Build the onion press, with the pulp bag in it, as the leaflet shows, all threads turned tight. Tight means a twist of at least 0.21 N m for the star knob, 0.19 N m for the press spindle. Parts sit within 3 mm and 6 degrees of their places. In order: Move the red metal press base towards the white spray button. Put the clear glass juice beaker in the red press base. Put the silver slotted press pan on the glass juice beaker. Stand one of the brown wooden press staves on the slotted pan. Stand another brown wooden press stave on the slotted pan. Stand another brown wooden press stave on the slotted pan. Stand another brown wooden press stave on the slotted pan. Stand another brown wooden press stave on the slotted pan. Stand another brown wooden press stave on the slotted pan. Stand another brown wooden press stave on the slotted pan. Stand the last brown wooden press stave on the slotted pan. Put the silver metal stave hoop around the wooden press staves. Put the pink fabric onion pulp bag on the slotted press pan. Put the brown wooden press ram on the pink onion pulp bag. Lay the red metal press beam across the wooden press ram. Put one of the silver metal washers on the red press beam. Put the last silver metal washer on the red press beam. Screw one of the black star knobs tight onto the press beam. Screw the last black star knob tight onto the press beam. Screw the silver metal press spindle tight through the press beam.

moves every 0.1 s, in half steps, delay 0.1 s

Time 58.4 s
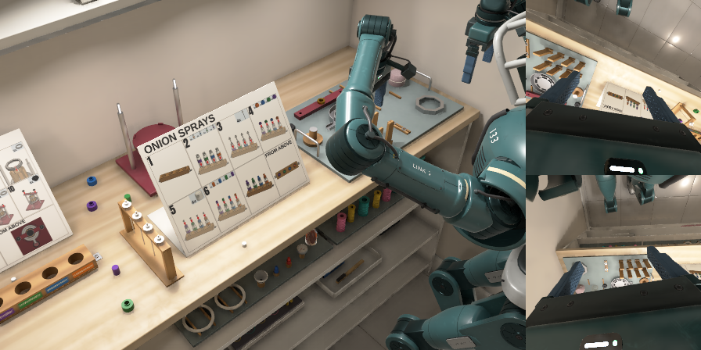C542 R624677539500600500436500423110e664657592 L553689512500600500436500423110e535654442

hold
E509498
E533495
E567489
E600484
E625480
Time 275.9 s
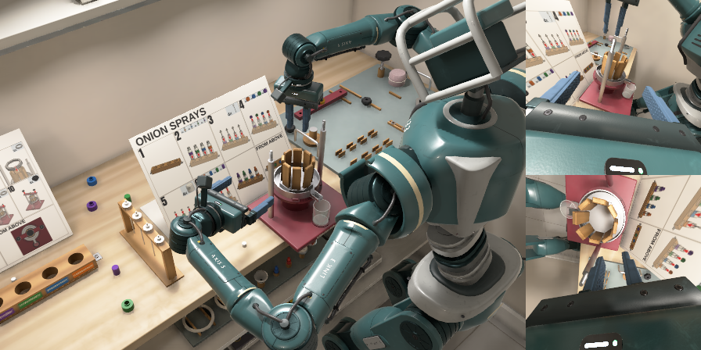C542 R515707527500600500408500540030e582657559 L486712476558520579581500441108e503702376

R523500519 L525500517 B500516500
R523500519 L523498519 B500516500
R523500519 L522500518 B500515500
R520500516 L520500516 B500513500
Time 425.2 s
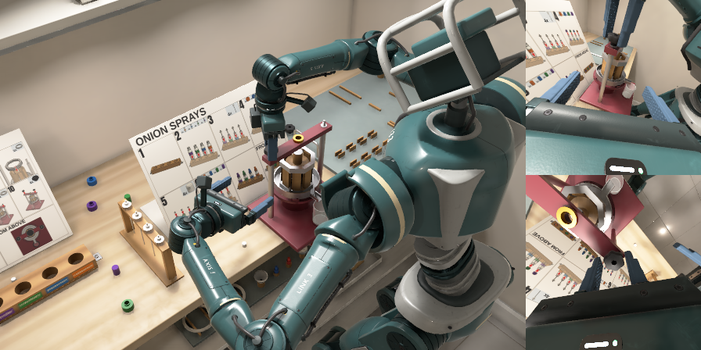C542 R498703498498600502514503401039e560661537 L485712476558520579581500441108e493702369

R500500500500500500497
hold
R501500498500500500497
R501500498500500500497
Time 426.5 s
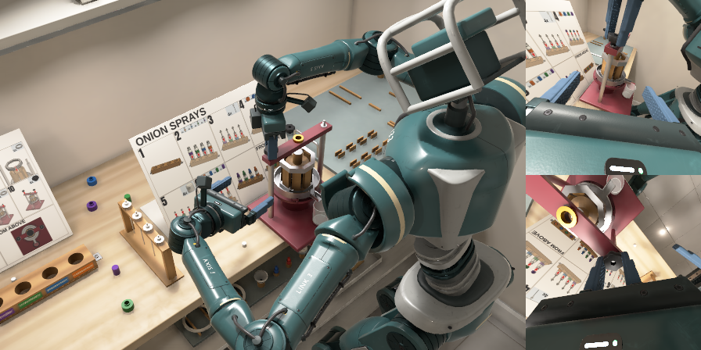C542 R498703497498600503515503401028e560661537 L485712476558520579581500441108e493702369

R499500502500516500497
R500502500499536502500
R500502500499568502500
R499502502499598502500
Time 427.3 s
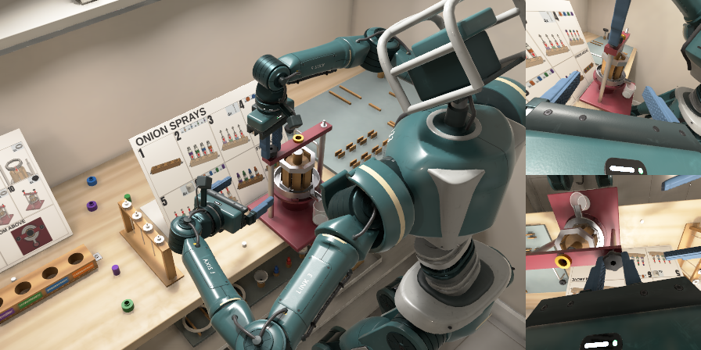C542 R498703497498600503420500440028e561658537 L485712476558520579581500441108e493702369

R500500500497616503500
R499500502497614503500
R499500502497612503500
R497500500497610503500e505480494
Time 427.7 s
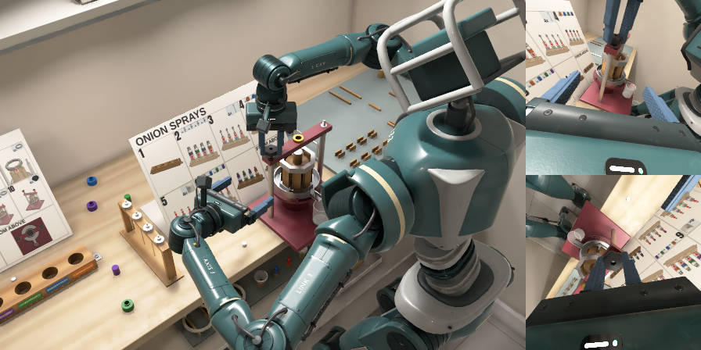C542 R497703497498600502402498518028e562656536 L485712476558520579581500441108e493702369

R497500500499584502500
R497500500499552502500
R497500500500526500500
hold
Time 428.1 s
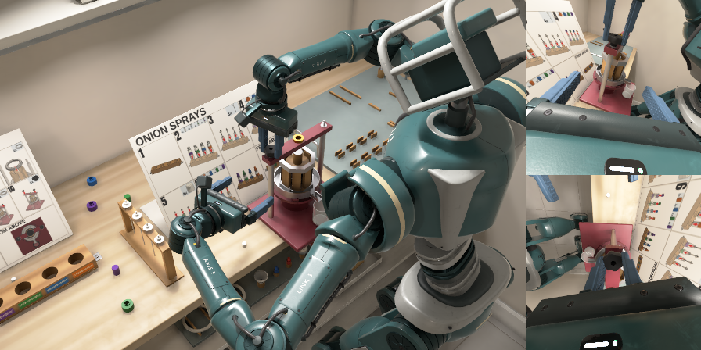C542 R497703497499600502419498559028e563653535 L486712476558520579581500441108e493702369

hold
R497500500499544502500
R497500500497590503500
R497500500497610503500
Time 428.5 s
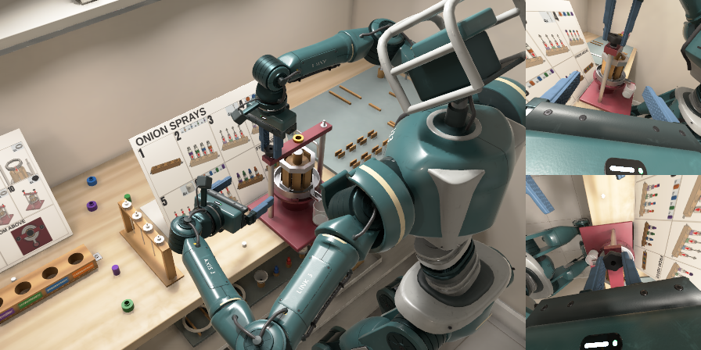C542 R497703497499600502442498581028e563652535 L486712476558520579581500441108e493702369

R497500500497606503500
R497500500499568502500
R497500500500526500500
hold
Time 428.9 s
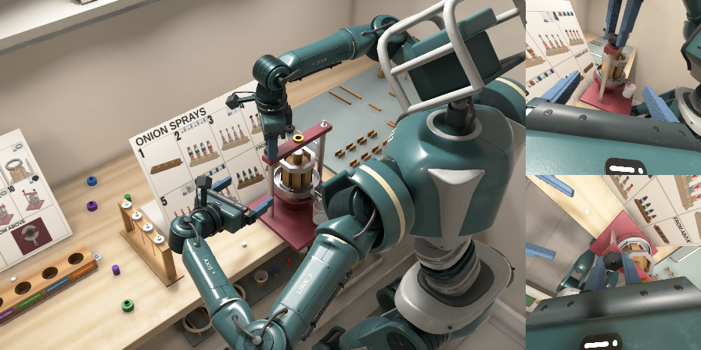C542 R497703498499600502489498599028e563650534 L486712476558520579581500441108e493702369

hold
R497500500500544503500
R497500500499590504500
R497500500497610503500
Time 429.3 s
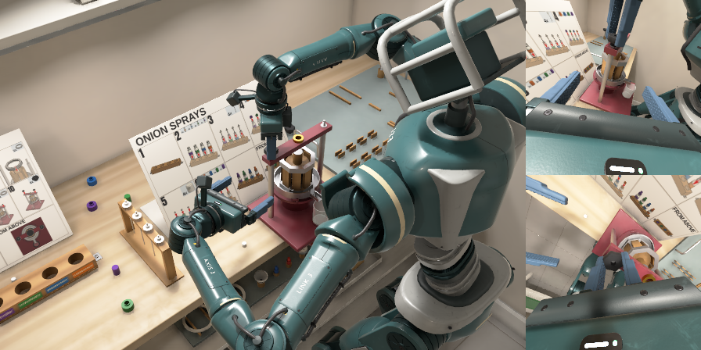C542 R497703498498600502520499598028e564649534 L485712476558520579581500441108e493702369

R497500500497604503500
R497500500499568502500
hold
hold
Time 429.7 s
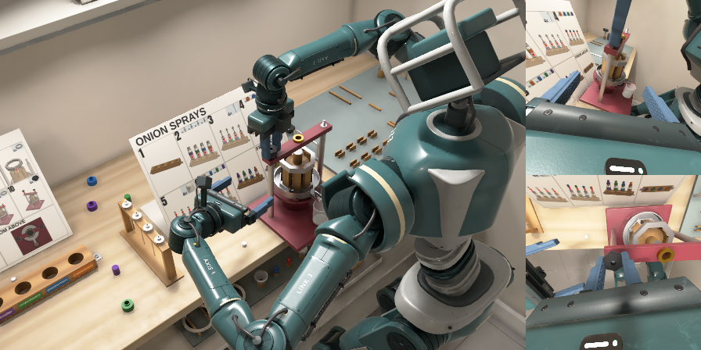C542 R497703498498600501565500576028e564647532 L486712476558520579581500441108e493702369

hold
R497500500499544502500
R497500500499590502500e507478485
R497500500499610502500
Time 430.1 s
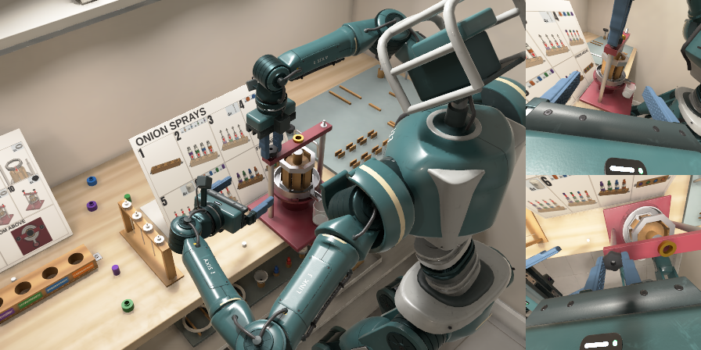C542 R498703498498600501585501552028e565645531 L485712476558520579581500441108e493702369

R499498502500604503500
R499498502500568503500
hold
R499498502500504500500
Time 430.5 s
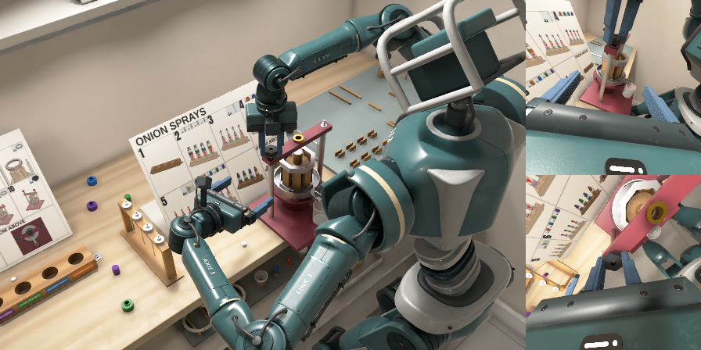C542 R498703498498600502600502505028e566641529 L485712476558520579581500441108e493702369

hold
R499498502500504500500
R499498502500522500500
R499498502499544502500
R499498502499556502500
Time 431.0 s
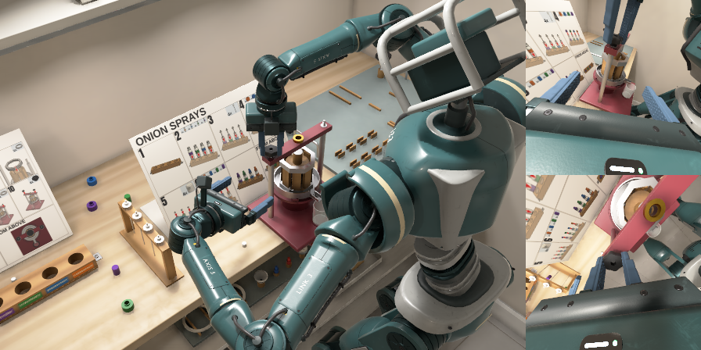C542 R498703498498600502600502494028e566641528 L485712476558520579581500441108e493702369

R499498502499554502500
R499498502500534500500
hold
hold
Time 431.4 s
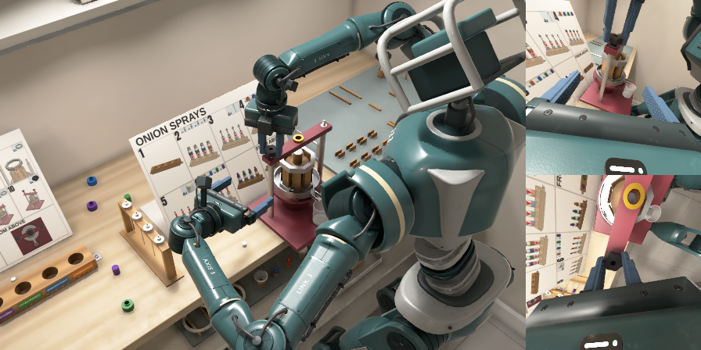C542 R498703498498600502593503464028e567639527 L485712476558520579581500441108e493702369

R499498502500500500511
hold
hold
hold
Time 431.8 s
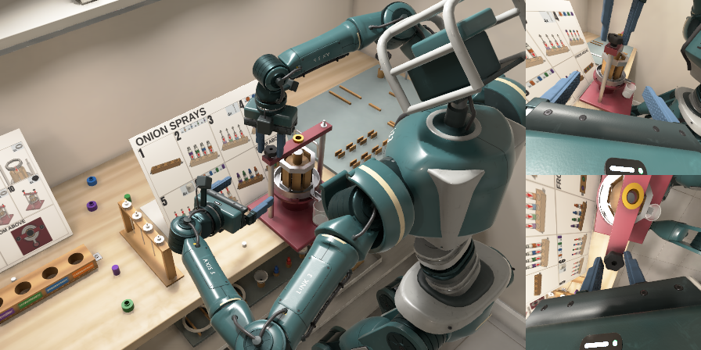C542 R497703498497600502593503463039e567639527 L485712476558520579581500441108e493702369

R501502498500496500500
R501500498500484500500
R500500500501466498500
R500500500501434498500
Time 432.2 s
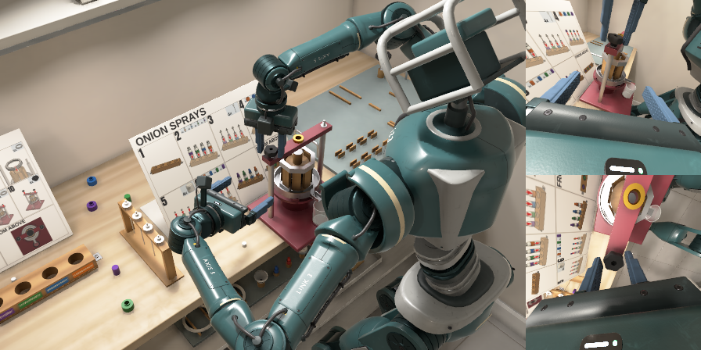C542 R498703498497600502596503471039e566640528 L485712476558520579581500441108e493702369

R500500500501404498500
R499500502503390497500
R500500500504388498500
R500502497501388498500
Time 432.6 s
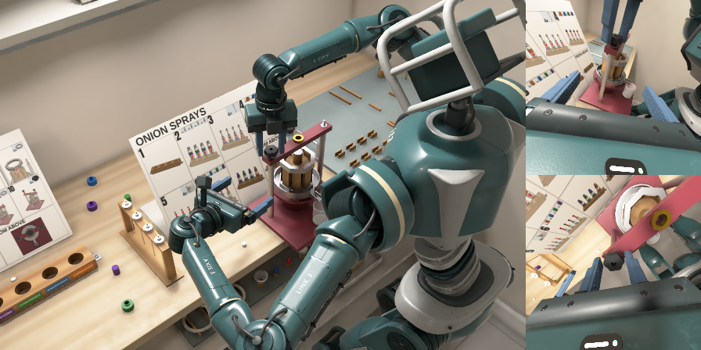C542 R497703498498600502593501538039e565644531 L485712476558520579581500441108e493702369

R500500500503388497500
R499500502503388497500
R500500500501388498500
R501502498501388498500
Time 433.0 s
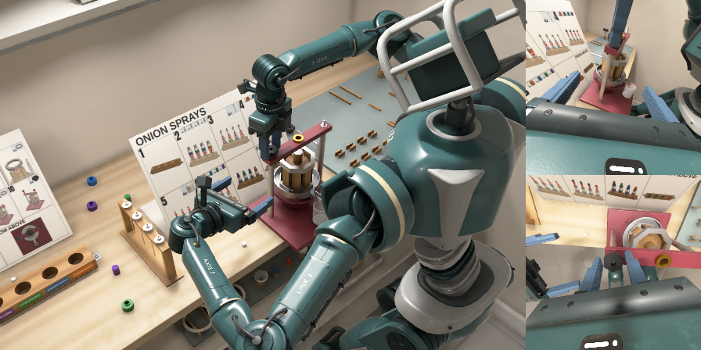C542 R497703498498600502536499593039e564649533 L485712476558520579581500441108e493702369

R500500500503388497500
R500500500503388497500
R500502500503386497500
R500500500501386498500
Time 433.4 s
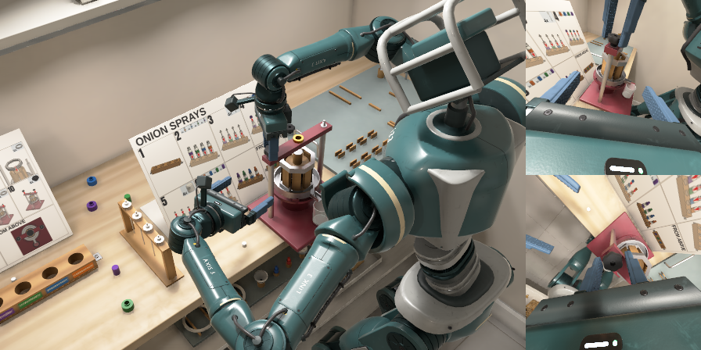C542 R497703497499600502456498590039e563653535 L485712476558520579581500441108e493702369

R500500500501394498500
R500500500501420498500
R500502500501448498500
R500500500500474500500
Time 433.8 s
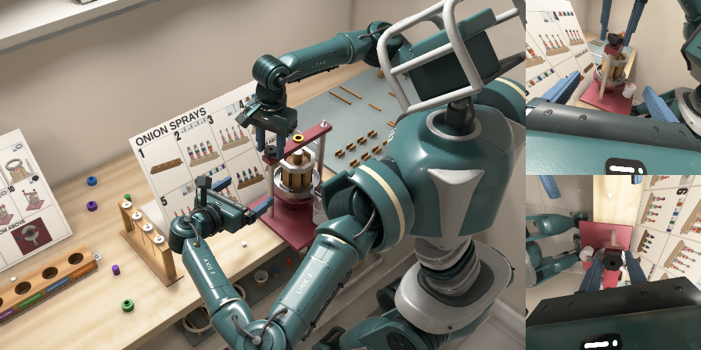C542 R497703497499600502410498543039e562655536 L485712476558520579581500441108e493702369

hold
hold
R500500500500500500497
hold
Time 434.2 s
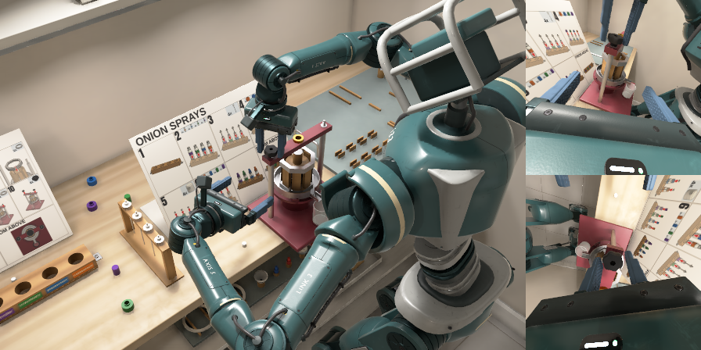C542 R497703497498600502407498536039e562655536 L485712476558520579581500441108e493702369

R500500500500500500497
hold
R500500500500500500497
hold
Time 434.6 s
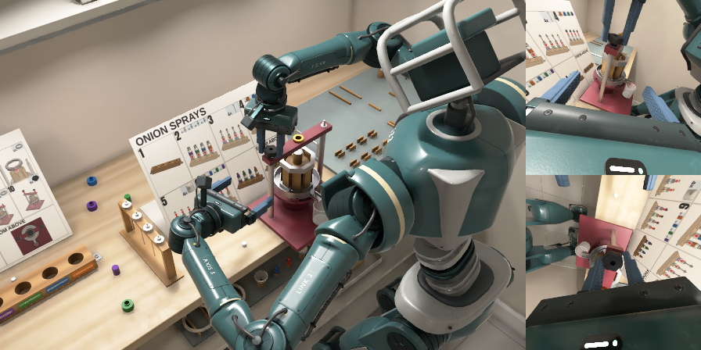C542 R497703497498600502407498536030e562655536 L485712476558520579581500441108e493702369

R500500500500500500497
hold
R499500502500500500497
hold
R497500500502500501497
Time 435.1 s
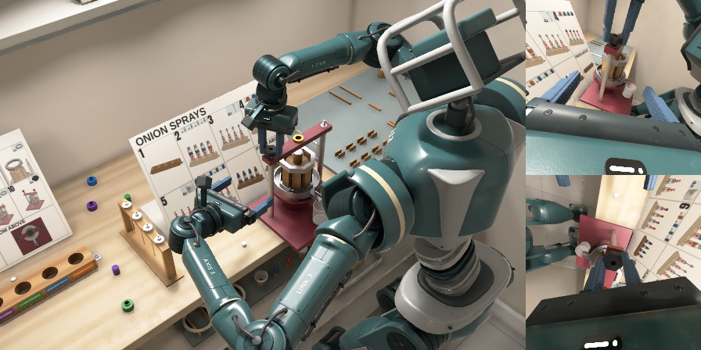C542 R497703497499600502407498536028e562656536 L485712476558520579581500441108e493702369

hold
hold
R499500502500540500500
R499500502499572502497
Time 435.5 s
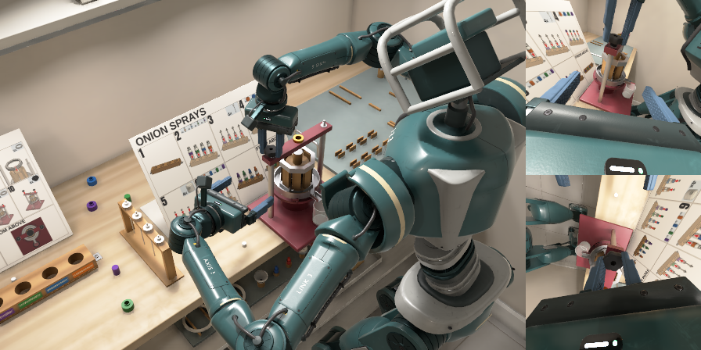C542 R497703497499600502411498545028e562655536 L485712476558520579581500441108e493702369

R497500500499558502500
hold
hold
hold
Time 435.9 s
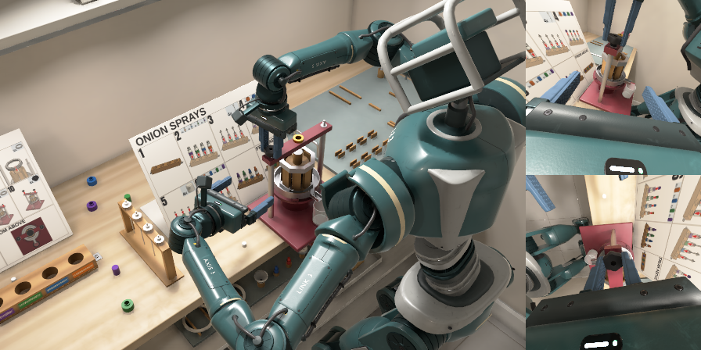C542 R497703497499600502425498566028e562654536 L486712476558520579581500441108e493702369

R497500500499540502500e504486495
R497500500499572502500
R497500500499556502500
hold
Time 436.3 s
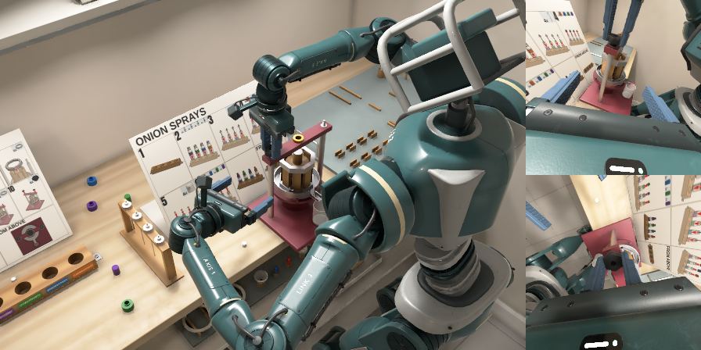C542 R497703497498600502450498587028e563652535 L486712476558520579581500441108e493702369

hold
R497500500500502500500
hold
hold
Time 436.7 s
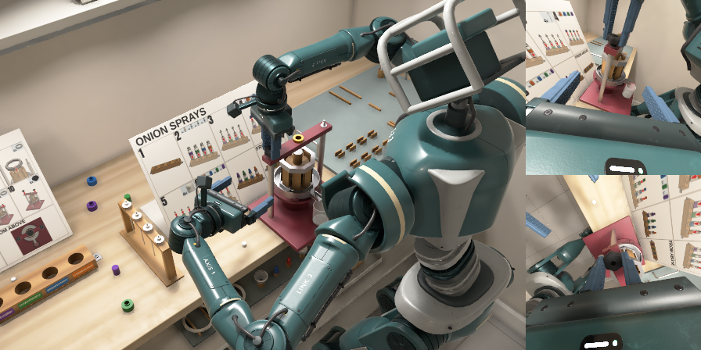C542 R497703497499600502452498588028e563652535 L486712476558520579581500441108e493702369

R497500500499538502500
R497500500499570502500
R497498500499556502500
hold
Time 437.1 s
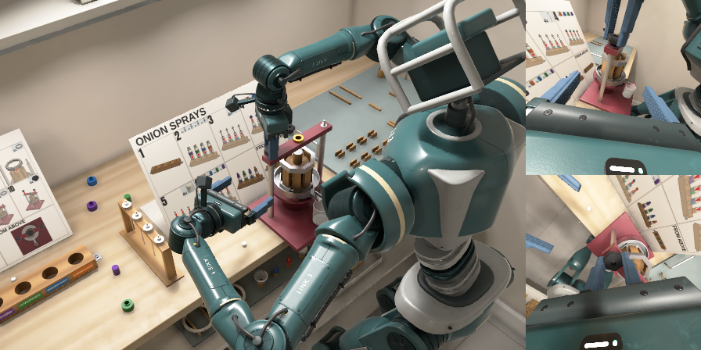C542 R497703498498600502483498598028e563650534 L486712476558520579581500441108e493702369

R497498500500506500500
hold
hold
R497498500499538502500
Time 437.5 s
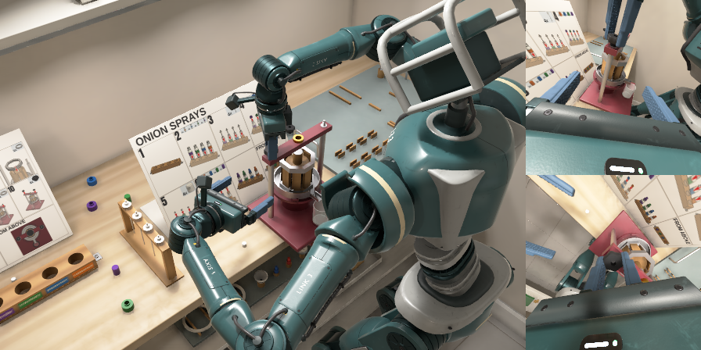C542 R497703498499600502485498599028e563650534 L485712476558520579581500441108e493702369

R497498500499572502500
R497498500499556502500
hold
R497498500502504501500
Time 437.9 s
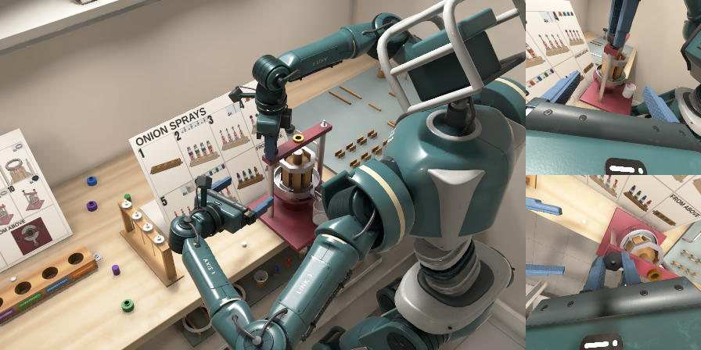C542 R497703498499600501519499598028e564649533 L485712476558520579581500441108e493702369

hold
hold
R497498500499540502500
R497498500499572502500
R497498500500556503500
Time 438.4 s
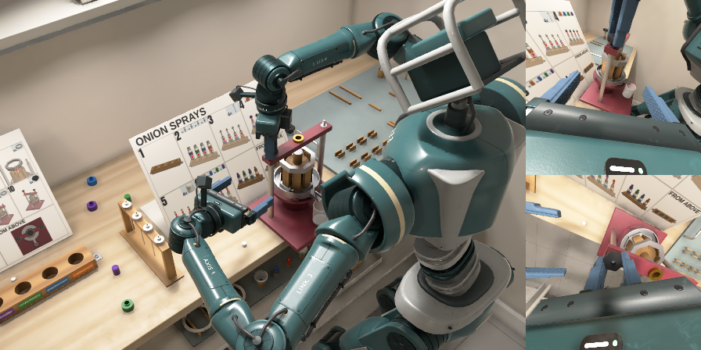C542 R497703498498600502537499593028e564648533 L485712476558520579581500441108e493702369

R497498500500522503500
hold
R497498500500502500500
hold
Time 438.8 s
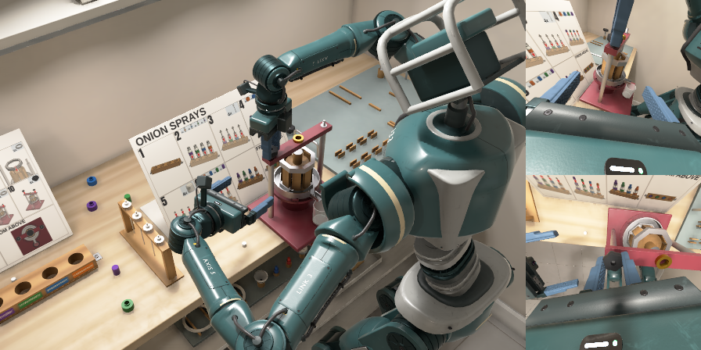C542 R497703498498600502552499585028e564647533 L485712476558520579581500441108e493702369

hold
R497498500499538502500
R497498500500570503500
R497498500500558503500
hold
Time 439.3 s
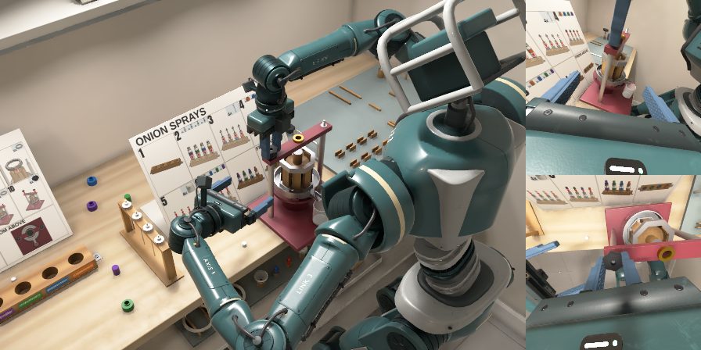C542 R497703498498600502575500566028e565646532 L485712476558520579581500441108e493702369

hold
hold
R497498500499540502500
R497498500499572502500
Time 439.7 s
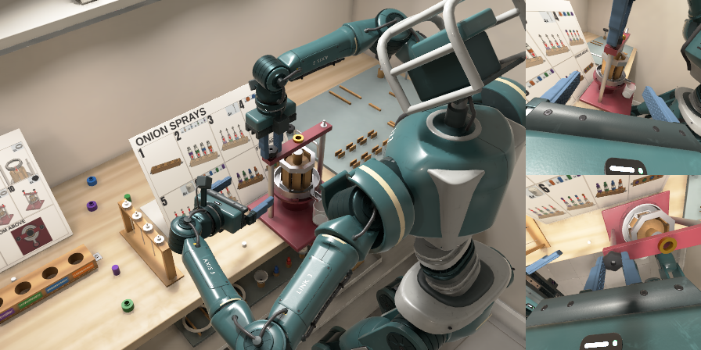C542 R497703498498600502580500561028e565645531 L485712476558520579581500441108e493702369

R497498500499556502500
hold
hold
hold
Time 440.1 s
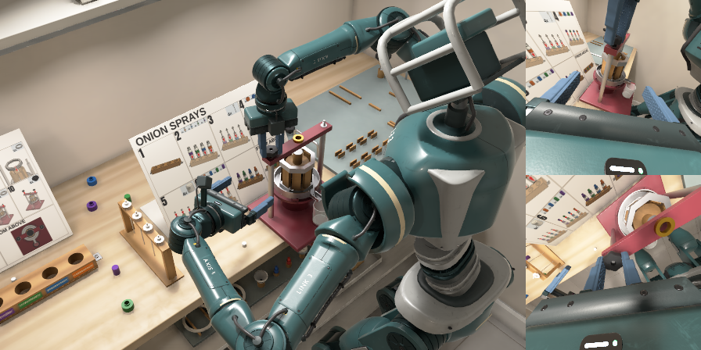C542 R498703498498600502595501532028e565644531 L485712476558520579581500441108e493702369

R497498500500540503500
R497498500500572503500
R497498500499556502500
hold
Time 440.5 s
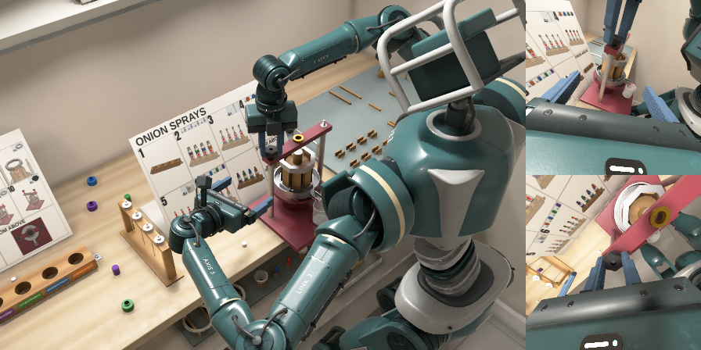C542 R498703498498600502600502502028e566642529 L485712476558520579581500441108e493702369

R499498502500506500500
hold
hold
R499498502500538500500
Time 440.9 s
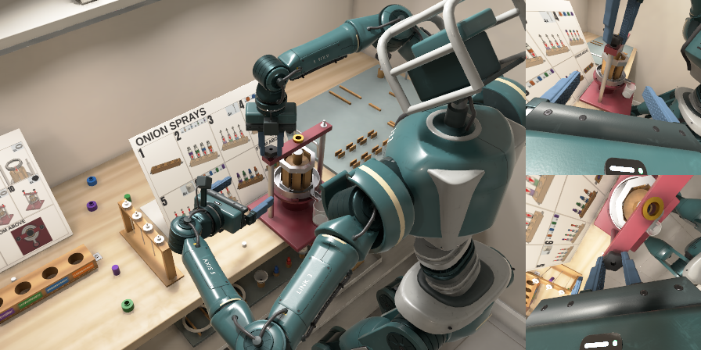C542 R498703498498600502600502498028e566642529 L485712476558520579581500441108e493702369

R499498502499570502500
R499498502500556503500
R499498502502524501500
hold
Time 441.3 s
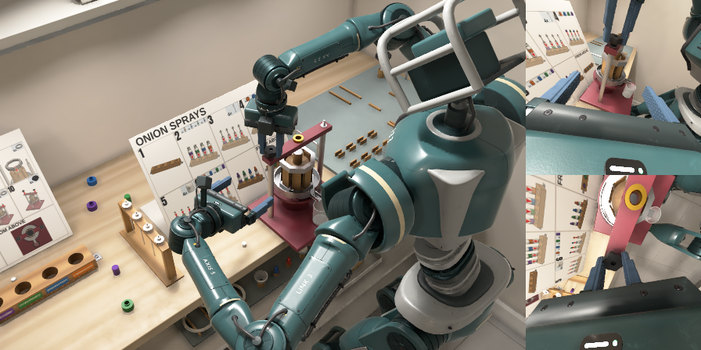C542 R498703498497600502594503466028e566640528 L485712476558520579581500441108e493702369

hold
R499498502500500500511
hold
hold
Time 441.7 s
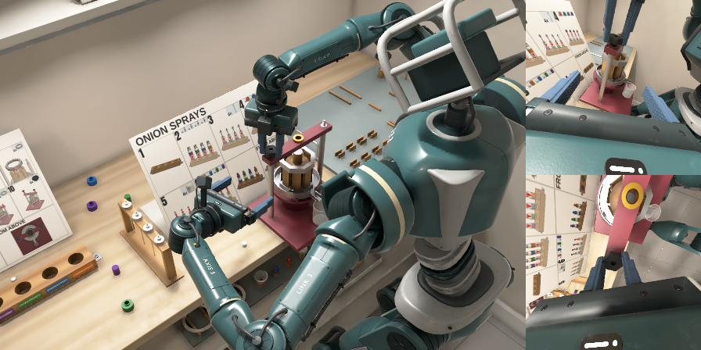C542 R498703498497600502593503463037e567640528 L485712476558520579581500441108e493702369

hold
R501500498500498500500
R501502498500484500500
R500502500501464498500
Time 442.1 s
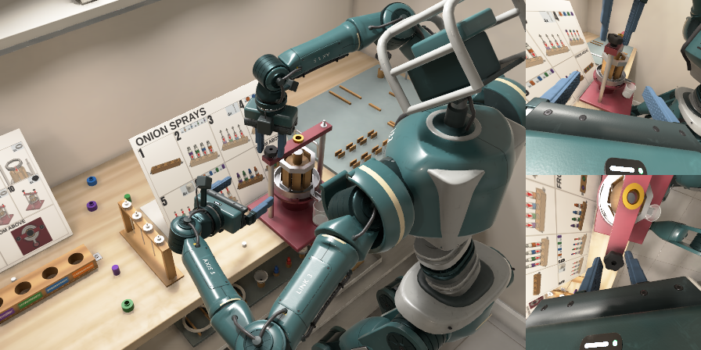C542 R498703498497600502595503468039e566640528 L485712476558520579581500441108e493702369

R500502500503434497500
R498500499501406498500
R500500500501392498500
R500500500503388497500
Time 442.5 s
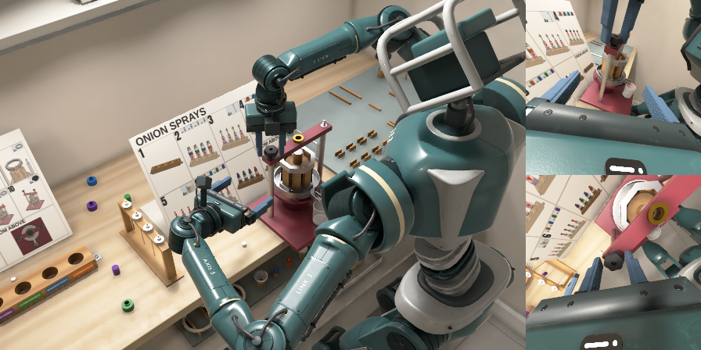C542 R497703498498600502596502528039e565644531 L485712476558520579581500441108e493702369

R500500500504386498500
R498500499501388498500
R500500500501386498500
R499500502503388497500
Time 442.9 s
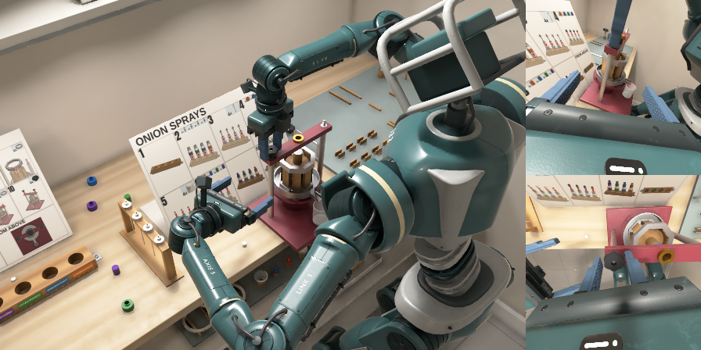C542 R497703498498600501545500589039e564648533 L485712476558520579581500441108e493702369

R502500501504388498500
R500500500503388497500
R500500500503388497500e498510506
R500500500501388498500
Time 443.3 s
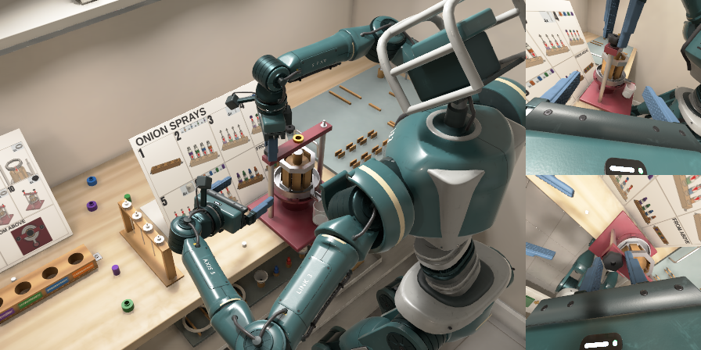C542 R497703498499600502465497594039e563652535 L485712476558520579581500441108e493702369

R500500500501388498500
R500500500503394497500
R498500499503418497500
R500500500501448498500
